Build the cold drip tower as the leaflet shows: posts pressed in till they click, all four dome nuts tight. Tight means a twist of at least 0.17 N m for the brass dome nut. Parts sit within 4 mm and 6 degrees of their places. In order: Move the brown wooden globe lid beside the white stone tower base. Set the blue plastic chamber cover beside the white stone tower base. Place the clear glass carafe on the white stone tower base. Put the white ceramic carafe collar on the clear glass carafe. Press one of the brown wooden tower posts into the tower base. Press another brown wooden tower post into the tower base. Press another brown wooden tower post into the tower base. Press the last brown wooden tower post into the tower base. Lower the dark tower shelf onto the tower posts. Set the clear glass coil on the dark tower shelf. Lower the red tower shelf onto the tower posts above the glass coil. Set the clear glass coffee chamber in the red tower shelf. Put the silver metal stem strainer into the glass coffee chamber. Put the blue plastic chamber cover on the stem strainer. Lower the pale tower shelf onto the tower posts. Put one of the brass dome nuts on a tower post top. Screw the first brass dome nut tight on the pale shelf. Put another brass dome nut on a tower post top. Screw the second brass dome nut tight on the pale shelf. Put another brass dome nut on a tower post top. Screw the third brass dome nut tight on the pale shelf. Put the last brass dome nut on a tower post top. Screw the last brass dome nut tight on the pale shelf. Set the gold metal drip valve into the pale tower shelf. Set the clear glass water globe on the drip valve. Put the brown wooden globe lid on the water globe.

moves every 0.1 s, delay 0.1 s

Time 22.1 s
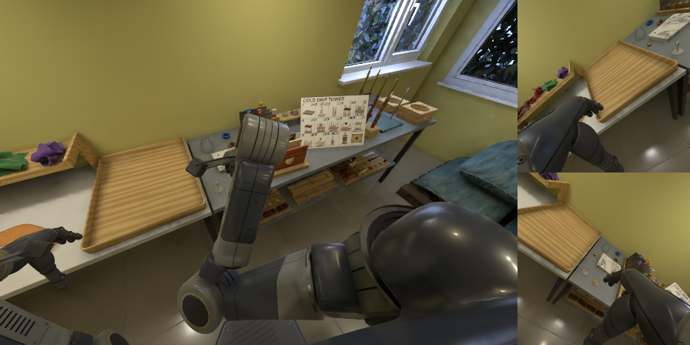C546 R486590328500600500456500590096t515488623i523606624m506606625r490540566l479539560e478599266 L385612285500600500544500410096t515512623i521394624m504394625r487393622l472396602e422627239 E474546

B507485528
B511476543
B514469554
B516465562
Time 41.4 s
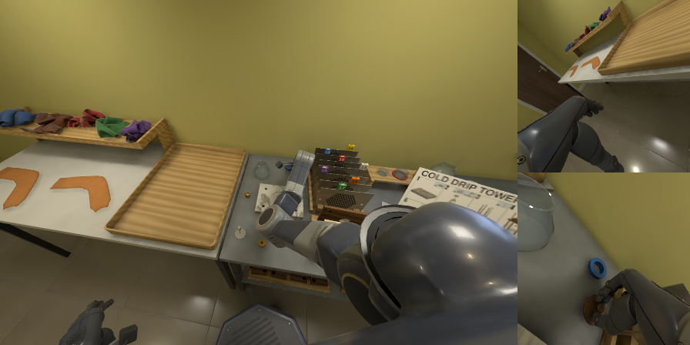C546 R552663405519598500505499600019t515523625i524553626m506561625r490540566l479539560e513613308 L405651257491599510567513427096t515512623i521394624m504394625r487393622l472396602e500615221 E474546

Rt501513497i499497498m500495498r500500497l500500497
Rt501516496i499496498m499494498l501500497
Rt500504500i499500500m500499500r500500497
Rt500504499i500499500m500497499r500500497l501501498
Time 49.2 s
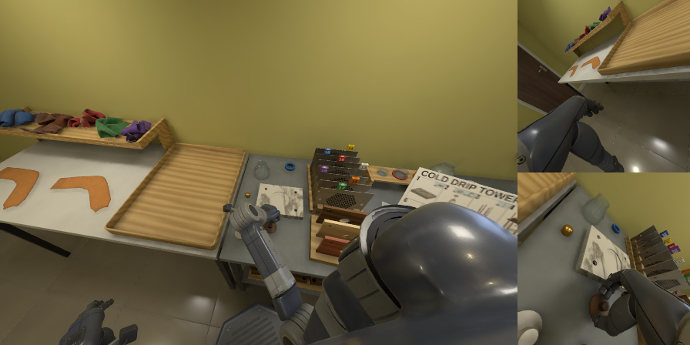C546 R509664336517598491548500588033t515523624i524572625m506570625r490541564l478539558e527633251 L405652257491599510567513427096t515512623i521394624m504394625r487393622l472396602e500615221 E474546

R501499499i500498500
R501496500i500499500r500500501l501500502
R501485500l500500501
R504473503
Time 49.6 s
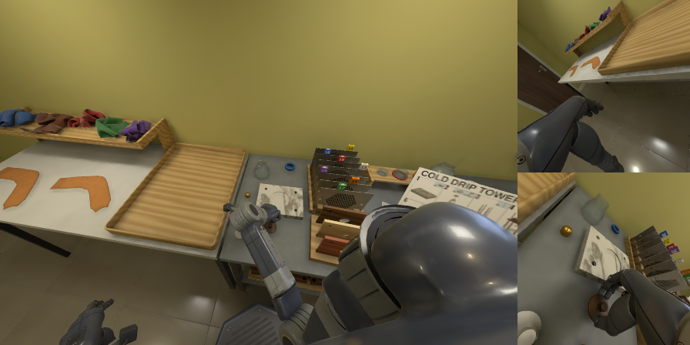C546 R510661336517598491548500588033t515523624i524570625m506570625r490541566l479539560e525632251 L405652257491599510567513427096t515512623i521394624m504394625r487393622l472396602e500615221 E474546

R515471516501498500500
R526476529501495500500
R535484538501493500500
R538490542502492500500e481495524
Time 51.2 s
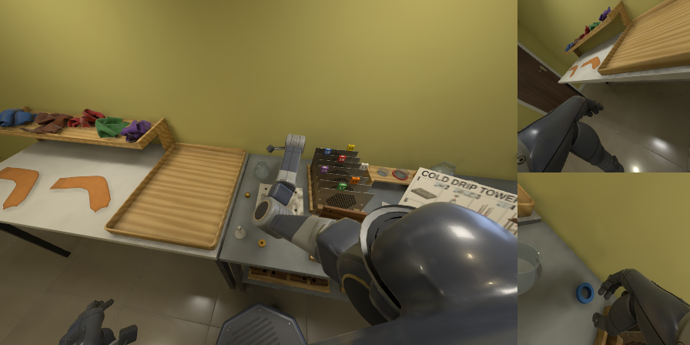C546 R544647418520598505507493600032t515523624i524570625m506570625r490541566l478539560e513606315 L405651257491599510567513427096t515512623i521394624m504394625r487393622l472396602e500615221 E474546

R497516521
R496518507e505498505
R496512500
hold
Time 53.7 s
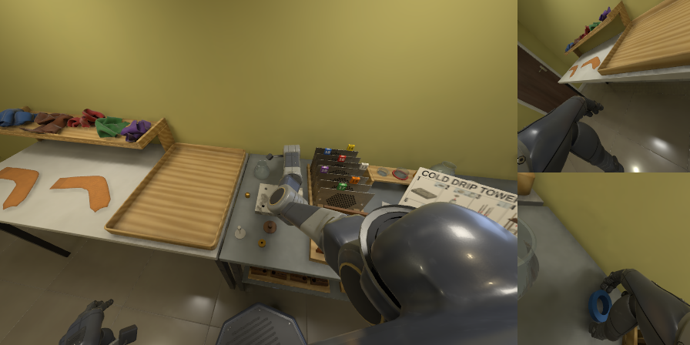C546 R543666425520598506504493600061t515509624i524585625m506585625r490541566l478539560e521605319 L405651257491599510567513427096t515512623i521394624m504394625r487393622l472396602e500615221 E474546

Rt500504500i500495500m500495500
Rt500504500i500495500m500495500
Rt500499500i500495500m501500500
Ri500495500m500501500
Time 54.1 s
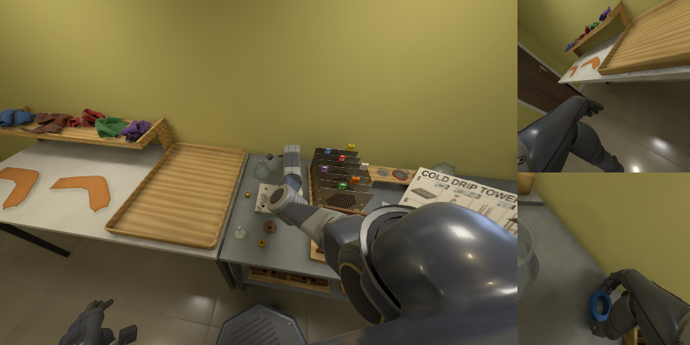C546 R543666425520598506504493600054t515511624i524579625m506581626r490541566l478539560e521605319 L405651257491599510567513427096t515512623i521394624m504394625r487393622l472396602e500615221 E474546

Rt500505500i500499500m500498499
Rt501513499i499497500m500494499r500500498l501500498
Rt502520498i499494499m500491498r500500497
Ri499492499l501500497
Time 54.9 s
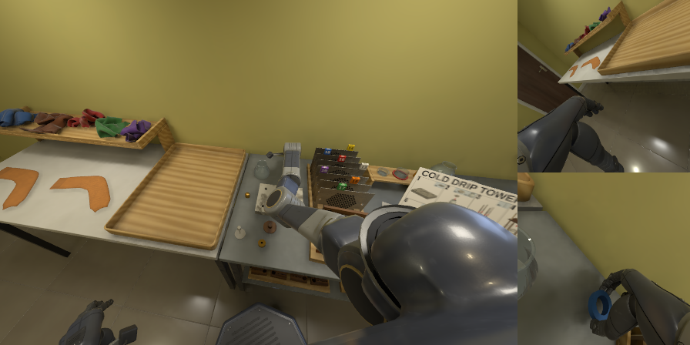C546 R542659421520598507503492600051t515513624i524578625m506580625r490540561l479539555e516607315 L405651257491599510567513427096t515512623i521394624m504394625r487393622l472396602e500615220 E474546

R485485451500494500500l500500498e476525458
R483489444500492500500e482527452
R480492442499492500500t501518498r500501498l500501498
R475494444499492500500
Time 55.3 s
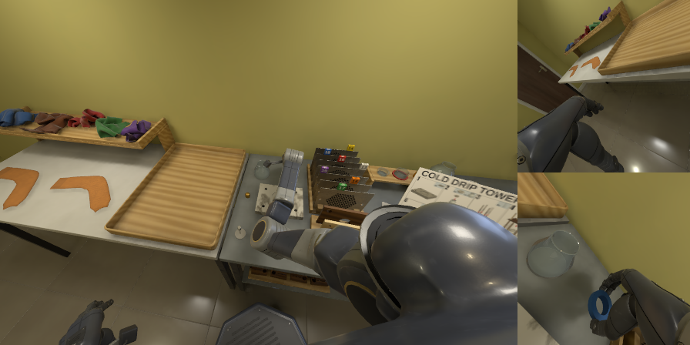C546 R535654398519598510493491599051t515513624i524578625m506580625r490540558l479539553e509620294 L405651257491599510567513427096t515512623i521394624m504394625r487393622l472396602e500615221 E474546

R469495448499492500500
R464496451499492500500r500501499l500501499
R459498455499492500500
R455499458499492500500e515511464
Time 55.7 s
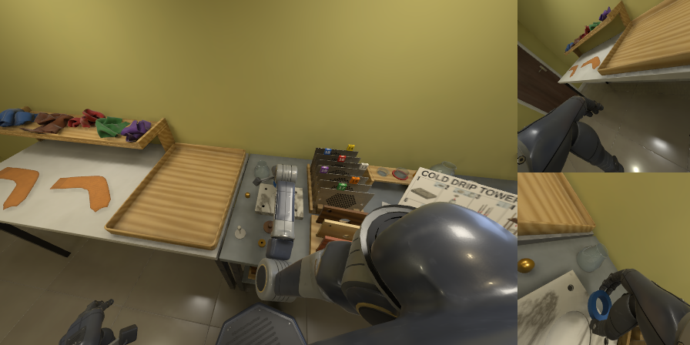C546 R519652377518598513480491598051t515513624i524578625m506580625r490542557l478541551e514629273 L405651257491599510567513427096t515512623i521394624m504394625r487393622l472396602e500615221 E474546

R453500461498492500500r500501499l500501500
R451500463498492500500
R451500464499492501500
R452501465499493501500
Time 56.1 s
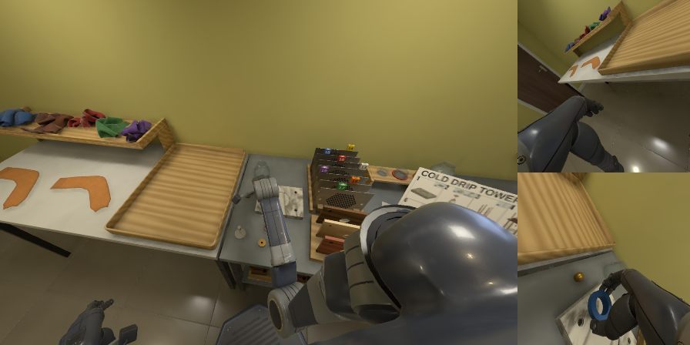C546 R498652361516598514468492594051t515513624i524578625m506580625r490543556l478542551e523633262 L405651257491599510567513427096t515512623i521394624m504394625r487393622l472396602e500615221 E474546

R456503468499494500500
R463507473500494500500
R474512480
R487517489e506501496
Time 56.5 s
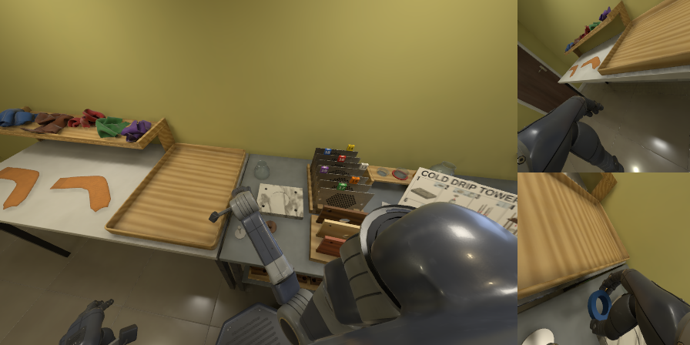C546 R481655349515598515461492592051t515513624i524578625m506580625r490543556l478542551e528634259 L405651257491599510567513427096t515512623i521394624m504394625r487393622l472396602e500615221 E474546

R496516496499499500500
R499508499
hold
hold
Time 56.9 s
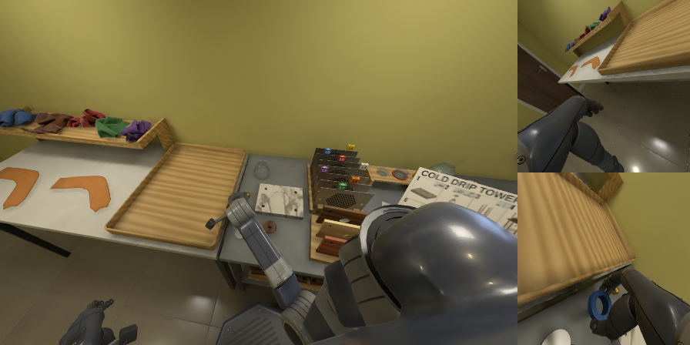C546 R480660348515598514460493591051t515513624i524578625m506580625r490543556l478542551e528634258 L405651257491599510567513427096t515512623i521394624m504394625r487393622l472396602e500615221 E474546

R501502499
R501506499
R501509500
R500510500
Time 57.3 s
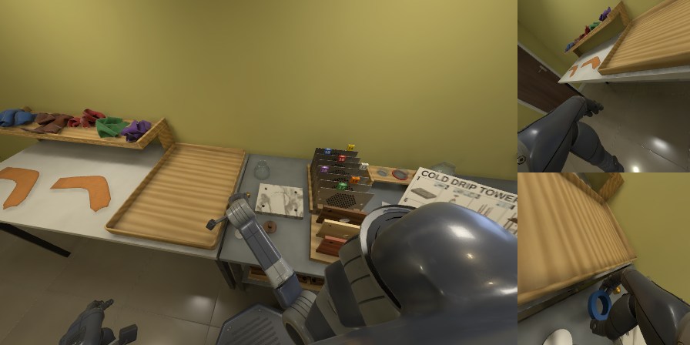C546 R480662348515598514460493591051t515513624i524578625m506580625r490543556l478542551e530634258 L405651257491599510567513427096t515512623i521394624m504394625r487393622l472396602e500615221 E474546

R500509499
R500506499
R500504499
R501503499
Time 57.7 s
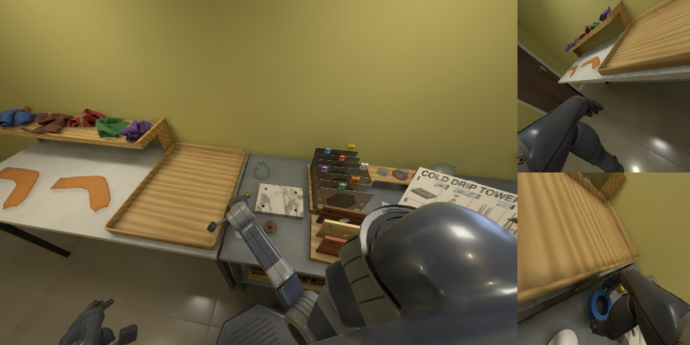C546 R480665348515598514460493591051t515513624i524578625m506580625r490543556l478542551e531634258 L405651257491599510567513427096t515512623i521394624m504394625r487393622l472396602e500615221 E474546

hold
hold
hold
Rt500509499i500496499m500496499
Rt501500500i500499500m500499500
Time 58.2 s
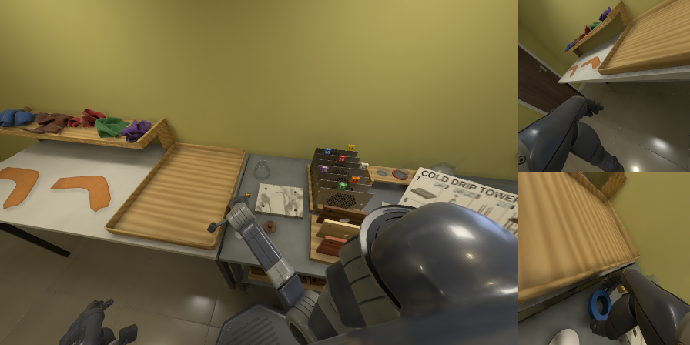C546 R480666348515598514460493591052t515513624i524578625m506580625r490543556l478542551e532634258 L405651257491599510567513427096t515512623i521394624m504394625r487393622l472396602e500615221 E474546

Rt500499500i500502500m500501500
Rt500498500i500503500m500503500
Rt500497500i500504500m500504500
Rt500493500i500508500m500508500r500499502l500499501
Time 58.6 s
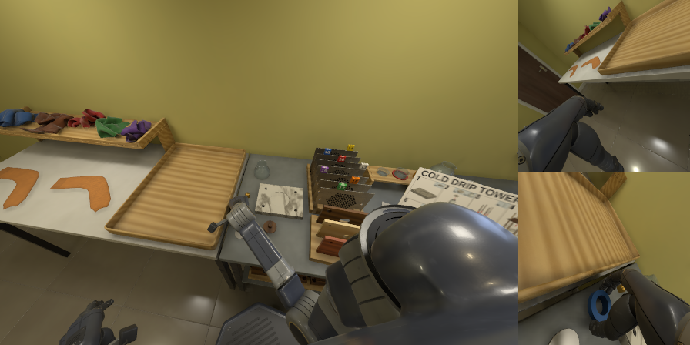C546 R480666348515598514460493591057t515510624i524582625m506583625r490543556l478542551e532634258 L405651257491599510567513427096t515512623i521394624m504394625r487393622l472396602e500615221 E474546

Rt500491500i500510500m500509500r500497503l500500503
Rt500494500r500498506l500499504
Rr500499504
Rl501498505
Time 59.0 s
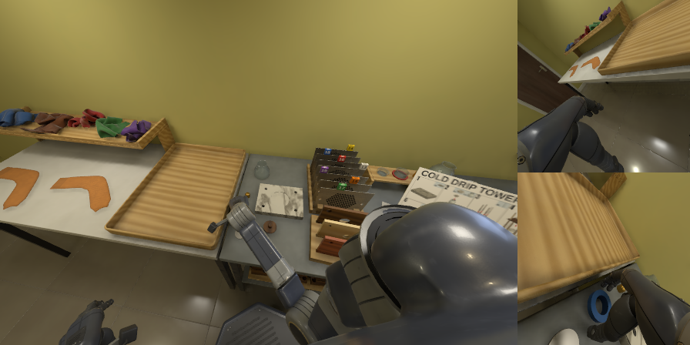C546 R480666348515598514460493591075t515502624i524591625m506591625r490540561l478541555e532634258 L405651257491599510567513427096t515512623i521394624m504394625r487393622l472396602e500615221 E474546

Rr500500502l501498503
Rr500500502l501499503
R500499499r500500502
Rr500500502
R500491500r500500502l500500501
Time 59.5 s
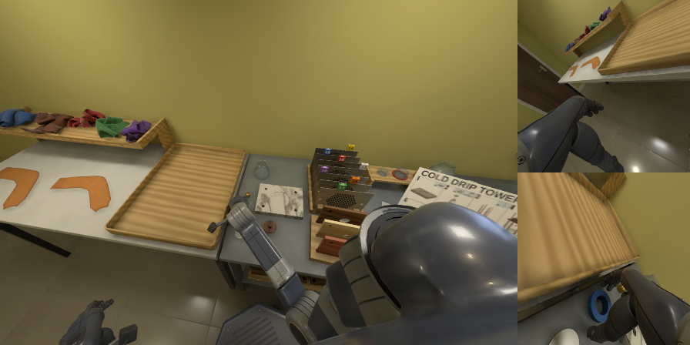C546 R480666348515598514460493591075t515502624i524591625m506592625r490540564l479539559e532634258 L405651257491599510567513427096t515512623i521394624m504394625r487393622l472396602e500615221 E474546

R501478501
R504470510500499501500
R510467524498498501500
R515470538497496502500
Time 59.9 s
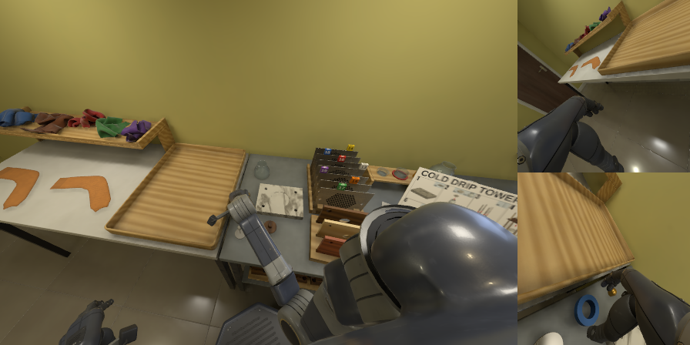C546 R482654354514598513459494591075t515502624i524591625m506592625r490540566l479539560e521632260 L405651257491599510567513427096t515512623i521394624m504394625r487393622l472396602e500615221 E474546

R518475547496493503500
R520479551496492503500
R520479552497492504500
R521479551497492504500e478470558
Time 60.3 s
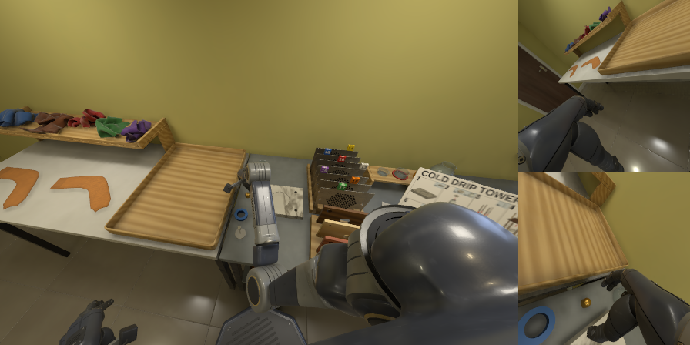C546 R490644376508599508449497586075t515502624i524591625m506592625r490540566l479539560e504623280 L405651257491599510567513427096t515512623i521394624m504394625r487393622l472396602e500615221 E474546

R521478551497493503500e487466560
R520479551497493503500e499464561
R520480549497493503500
R518484544497494503500
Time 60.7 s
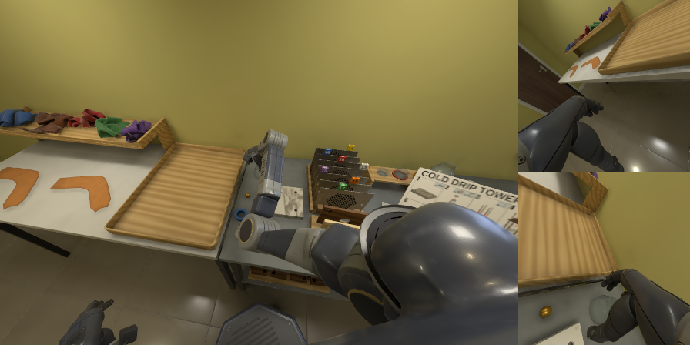C546 R498635398502600502440500580075t515502624i524591625m506592625r490540566l479539560e503607307 L405651257491599510567513427096t515512623i521394624m504394625r487393622l472396602e500615221 E474546

R516491539498495502500
R511502527500497502500
R505513512
R500515502
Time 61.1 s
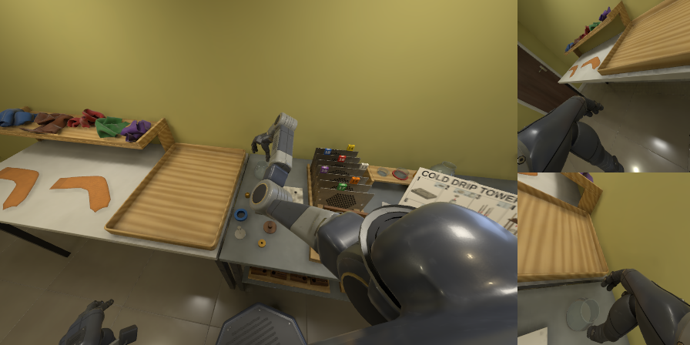C546 R503636411499600500435500576075t515502624i524591625m506592625r490540566l479539560e510598319 L405651257491599510567513427096t515512623i521394624m504394625r487393622l472396602e500615220 E474546

hold
hold
hold
hold
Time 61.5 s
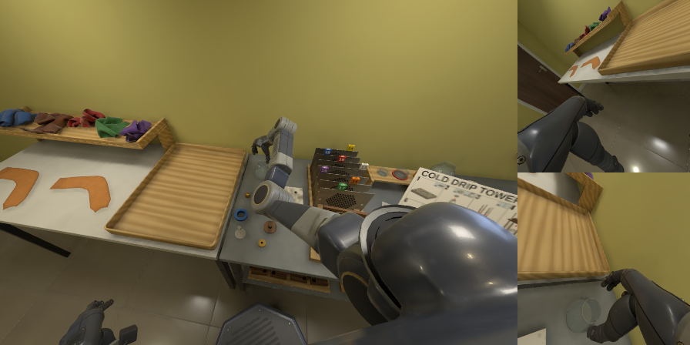C546 R503638411499600501436499577075t515502624i524591625m506592625r490540566l479539560e510599318 L405651257491599510567513427096t515512623i521394624m504394625r487393622l472396602e500615221 E474546

hold
R501506500499500499500
R503512502
R503517502
R501521500
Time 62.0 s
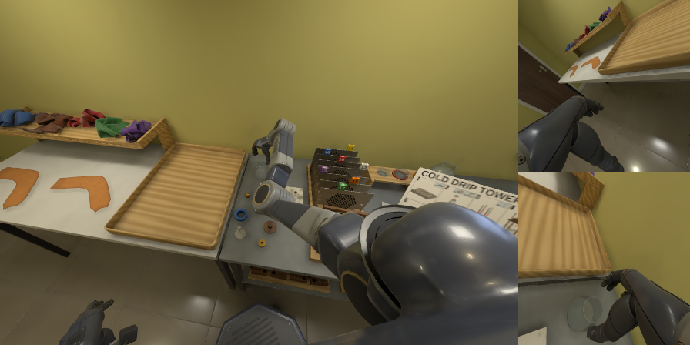C546 R504641412500600500436501577075t515502624i524591625m506592625r490540566l479539560e512600319 L405651257491599510567513427096t515512623i521394624m504394625r487393622l472396602e500615221 E474546

R500519498
R500513498
R500509499
R500506499
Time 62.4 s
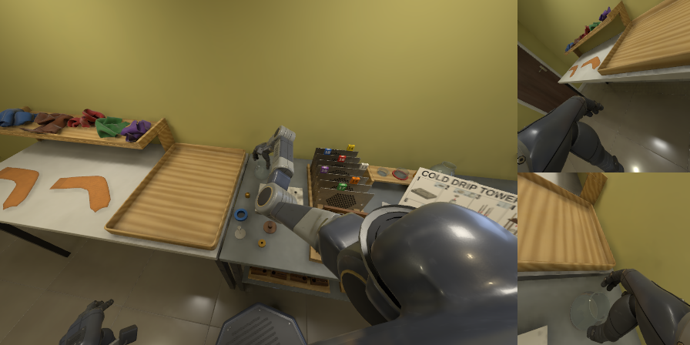C546 R504649412500600499436501577075t515502624i524591625m506592625r490540566l479539560e513602318 L405651257491599510567513427096t515512623i521394624m504394625r487393622l472396602e500615221 E474546

R500503499
hold
hold
hold
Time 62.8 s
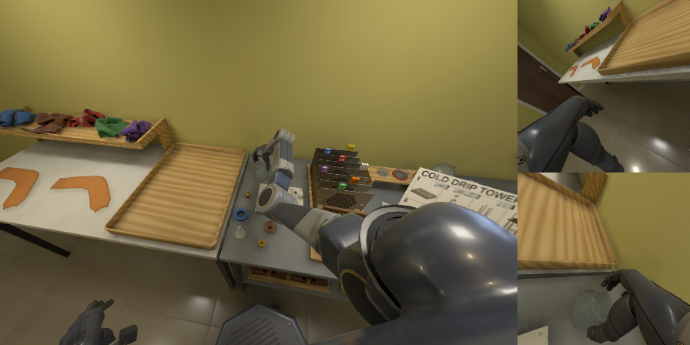C546 R504651412500600500436501577075t515502624i524591625m506592625r490540566l479539560e513602318 L405651257491599510567513427096t515512623i521394624m504394625r487393622l472396602e500615221 E474546

Rt500505500i500495500m500495500
hold
Rt500505500i500495500m500495500
Rt500505500i500495500m500495500
Rt500505500i500495500m500495500
